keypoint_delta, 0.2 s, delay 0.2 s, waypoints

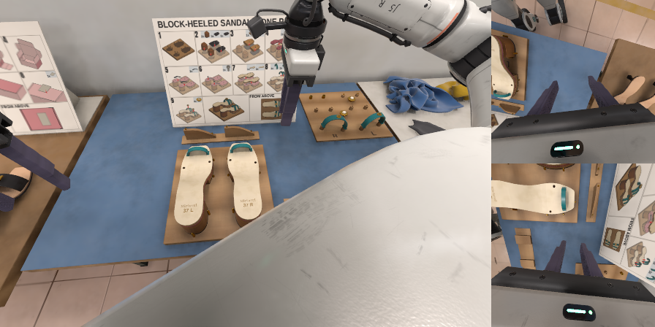R 100 322 378, 0 100 0, 1 0 100, 36. L -374 303 152, 0 100 0, -89 0 -46, 76. Head -31 55. Camera 461, 0 82 58, 100 0 0

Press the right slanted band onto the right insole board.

R543498517497499499502499499 L501500500499500499499500499 E501500
